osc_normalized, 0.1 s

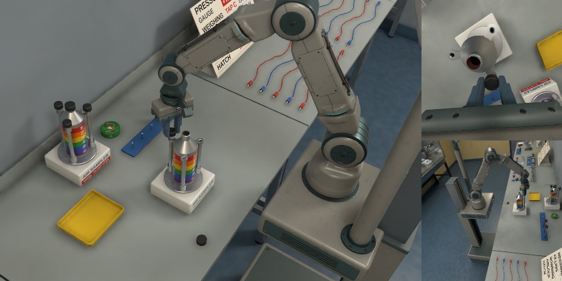R 515 136 241, 0 0 -100, 42 91 0, 25. Base. Camera -51 996 1249, 32 -63 -71, -85 -52 8

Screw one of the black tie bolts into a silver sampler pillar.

[-0.002, -0.004, 0.000, 0.006, 0.004, -0.028, 1.00, 0.000, 0.000, 0.000]
